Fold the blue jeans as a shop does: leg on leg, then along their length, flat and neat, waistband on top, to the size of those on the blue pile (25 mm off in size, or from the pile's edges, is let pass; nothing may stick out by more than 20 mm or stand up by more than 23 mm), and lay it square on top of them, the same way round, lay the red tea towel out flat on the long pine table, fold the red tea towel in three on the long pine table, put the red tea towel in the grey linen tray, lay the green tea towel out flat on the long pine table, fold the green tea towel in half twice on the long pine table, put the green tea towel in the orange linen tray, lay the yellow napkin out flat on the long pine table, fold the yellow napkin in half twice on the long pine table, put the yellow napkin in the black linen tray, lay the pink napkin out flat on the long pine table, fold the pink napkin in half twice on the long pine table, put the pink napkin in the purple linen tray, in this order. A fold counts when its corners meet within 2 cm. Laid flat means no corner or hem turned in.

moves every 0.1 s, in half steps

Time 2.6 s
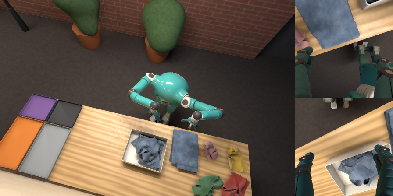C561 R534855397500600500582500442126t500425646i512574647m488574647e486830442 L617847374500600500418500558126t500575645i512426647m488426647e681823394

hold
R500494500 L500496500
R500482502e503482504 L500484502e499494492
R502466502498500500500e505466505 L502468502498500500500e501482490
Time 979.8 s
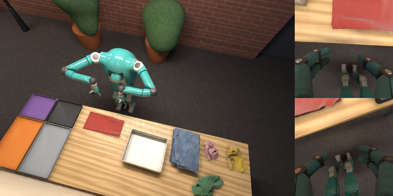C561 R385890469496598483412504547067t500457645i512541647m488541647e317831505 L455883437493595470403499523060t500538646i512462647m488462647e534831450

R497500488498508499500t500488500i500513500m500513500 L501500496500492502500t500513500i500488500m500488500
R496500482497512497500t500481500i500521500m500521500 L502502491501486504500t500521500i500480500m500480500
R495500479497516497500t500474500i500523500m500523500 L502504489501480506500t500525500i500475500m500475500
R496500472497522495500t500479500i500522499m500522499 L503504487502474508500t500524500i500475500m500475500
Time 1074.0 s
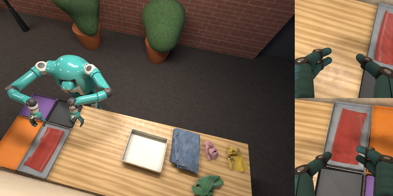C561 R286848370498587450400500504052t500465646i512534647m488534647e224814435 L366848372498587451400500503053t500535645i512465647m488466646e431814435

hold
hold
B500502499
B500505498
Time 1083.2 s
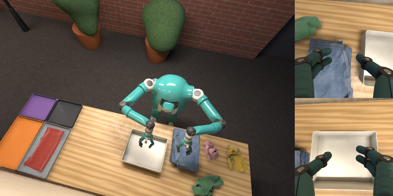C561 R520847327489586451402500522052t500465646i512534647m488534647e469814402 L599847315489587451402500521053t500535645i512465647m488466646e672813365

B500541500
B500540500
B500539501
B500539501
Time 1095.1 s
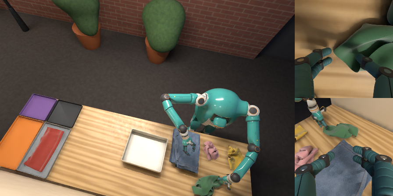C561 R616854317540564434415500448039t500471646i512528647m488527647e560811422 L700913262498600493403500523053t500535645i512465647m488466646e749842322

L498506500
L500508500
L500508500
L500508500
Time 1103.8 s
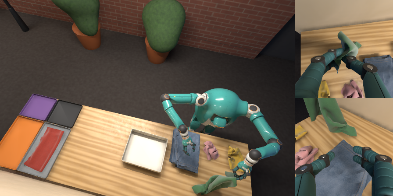C561 R616854317540564434415500448039t500471646i512528647m488527647e560811422 L684817267473580447410499544000t500501644i512493649m488485643e764799322

L496390507485512508500
L495394512485510508500
L497398515486510510500
L501398512486510510500
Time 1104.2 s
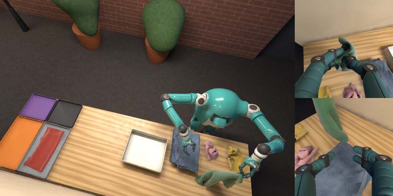C561 R616854317540564434415500448039t500471646i512528647m488527647e560811422 L683794269464572441414499552000t500501644i512493649m488485643e764790325

L506396509485510508500
L505394511485510508500e493466514
L504394516486510510500
L501408514488510509500
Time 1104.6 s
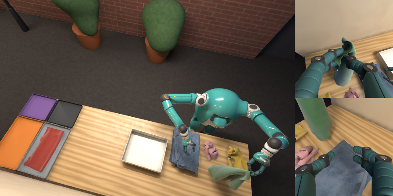C561 R616854317540564435415500448039t500471646i512528647m488527647e560811422 L683771272455564437419499558000t500501644i512493649m488485643e763782328

L501422512489508507500
L500444510491506504500
L500462508495504503500
L501482504
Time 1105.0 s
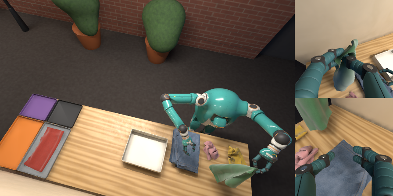C561 R616854317540564434415500448039t500471646i512528647m488527647e560811422 L684758274449558436422500562000t500501644i512493649m488485643e762777331

hold
hold
hold
hold
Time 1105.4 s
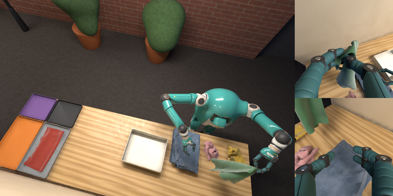C561 R616854317540564435415500448039t500471646i512528647m488527647e560811422 L684757274449558436422500562000t500501644i512493649m488485643e762777331

hold
L500502498
hold
hold
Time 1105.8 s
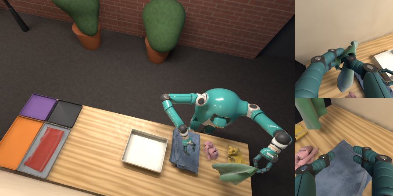C561 R616854317540564435415500448039t500471646i512528647m488527647e560811422 L684757274449558436422500562000t500501644i512493649m488485643e762777331

hold
hold
hold
hold
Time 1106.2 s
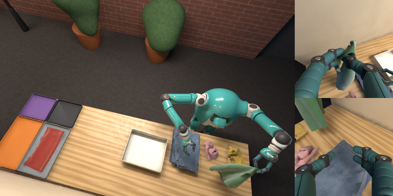C561 R616854317540564434415500448039t500471646i512528647m488527647e560811422 L683757274449558436422500562000t500501644i512493649m488485643e762777331

hold
E500493
E500471
E500439
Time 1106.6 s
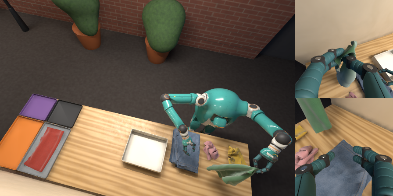C561 R616854317540564434415500448039t500471646i512528647m488527647e560811422 L683757274449558436422500562000t500501644i512493649m488485643e762777331

E500411
E500399
E500407
E500434
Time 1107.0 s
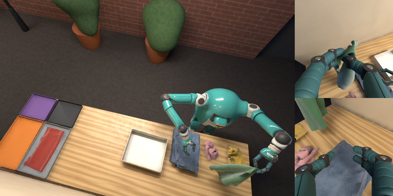C561 R616854317540564435415500448039t500471646i512528647m488527647e560811422 L683757274449558436422500562000t500501644i512493649m488485643e762777331

hold
hold
hold
hold
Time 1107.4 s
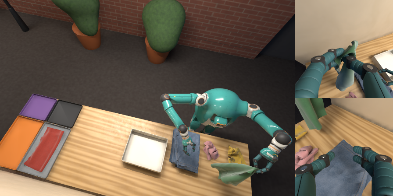C561 R616854317540564435415500448039t500471646i512528647m488527647e560811422 L683757274449558436422500562000t500501644i512493649m488485643e762777331

hold
hold
hold
hold
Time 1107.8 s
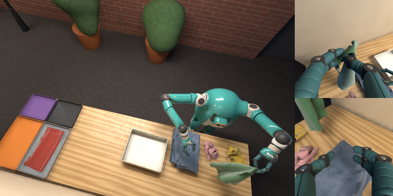C561 R616854317540564435415500448039t500471646i512528647m488527647e560811422 L683757274449558436422500562000t500501644i512493649m488485643e762777331

hold
hold
hold
hold
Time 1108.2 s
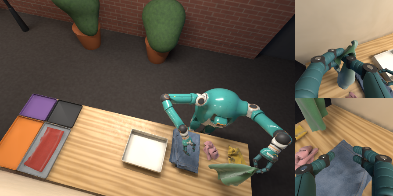C561 R616854317540564435415500448039t500471646i512528647m488527647e560811422 L683757274449558436422500562000t500501644i512493649m488485643e762777331

hold
hold
hold
hold
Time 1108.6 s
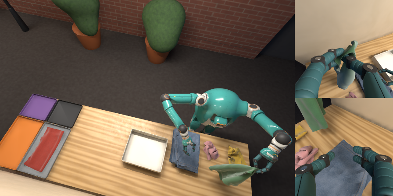C561 R616854317540564435415500448039t500471646i512528647m488527647e560811422 L683757274449558436422500562000t500501644i512493649m488485643e762777331

hold
hold
hold
hold
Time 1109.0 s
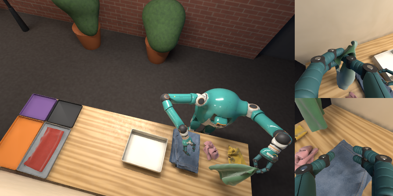C561 R616854317540564435415500448039t500471646i512528647m488527647e560811422 L683757274449558436422500562000t500501644i512493649m488485643e762777331

hold
hold
hold
hold
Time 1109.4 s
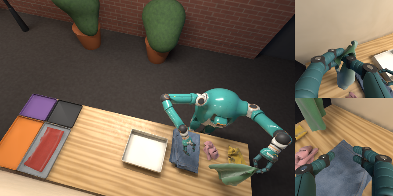C561 R616854317540564435415500448039t500471646i512528647m488527647e560811422 L683757274449558436422500562000t500501644i512493649m488485643e762777331

hold
hold
hold
hold
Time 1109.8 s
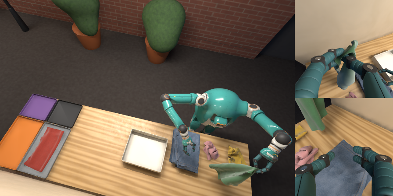C561 R616854317540564435415500448039t500471646i512528647m488527647e560811422 L683757274449558436422500562000t500501644i512493649m488485643e762777331

hold
hold
hold
hold
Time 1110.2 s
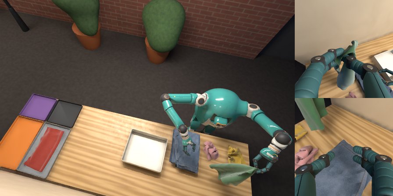C561 R616854317540564435415500448039t500471646i512528647m488527647e560811422 L683757274449558436422500562000t500501644i512493649m488485643e762777331

hold
hold
hold
hold
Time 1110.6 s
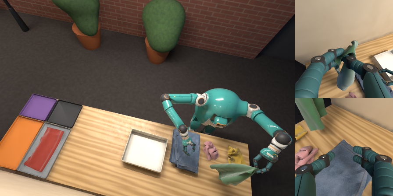C561 R616854317540564435415500448039t500471646i512528647m488527647e560811422 L683757274449558436422500562000t500501644i512493649m488485643e762777331

hold
hold
hold
hold
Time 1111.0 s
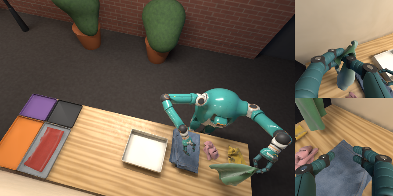C561 R616854317540564435415500448039t500471646i512528647m488527647e560811422 L683757274449558436422500562000t500501644i512493649m488485643e762777331

hold
hold
hold
hold
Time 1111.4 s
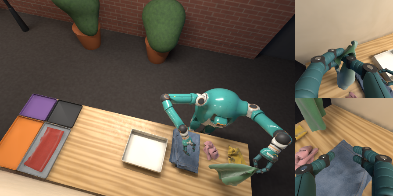C561 R616854317540564435415500448039t500471646i512528647m488527647e560811422 L683757274449558436422500562000t500501644i512493649m488485643e762777331

hold
hold
hold
hold
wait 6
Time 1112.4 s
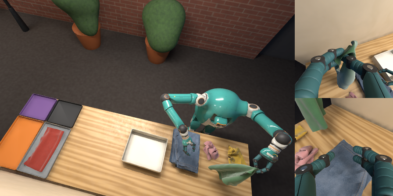C561 R616854317540564435415500448039t500471646i512528647m488527647e560811422 L683757274449558436422500562000t500501644i512493649m488485643e762777331

hold
hold
hold
hold
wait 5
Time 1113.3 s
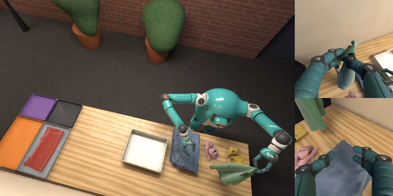C561 R616854317540564435415500448039t500471646i512528647m488527647e560811422 L683757274449558436422500562000t500501644i512493649m488485643e762777331

hold
hold
hold
hold
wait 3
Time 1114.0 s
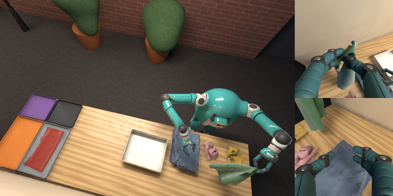C561 R616854317540564435415500448039t500471646i512528647m488527647e560811422 L683757274449558436422500562000t500501644i512493649m488485643e762777331

R514502499498500499500
R531506499493500496500
R550514496488500493500
R567516496486500491500
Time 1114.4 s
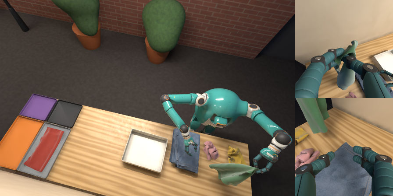C561 R622855316542559431415500448039t500471646i512528647m488527647e560813420 L683757274449558436422500562000t500501644i512493649m488485643e762777331

R577514494483500490500
R579512494481498488500
R577514496481498488500
R573516497481500490500
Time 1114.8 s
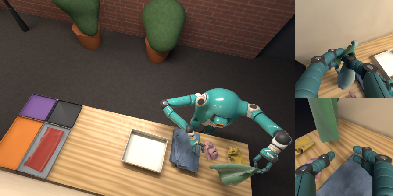C561 R639858315547547425415500447039t500471646i512528647m488527647e561827413 L684757274449558436422500562000t500501644i512493649m488485643e762777331

R573518497481502490500
R572518499483502488500
R557512499486500491500
R538506497490500494500e528572489
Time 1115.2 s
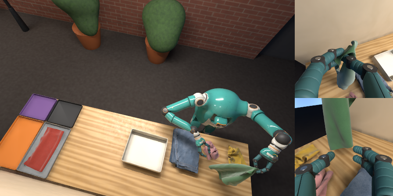C561 R654861315550533420415500447039t500471646i512528647m488527647e566850407 L683757274449558436422500562000t500501644i512493649m488485643e762777331

R520502497495500497500e519544495
R506502501
hold
hold
hold
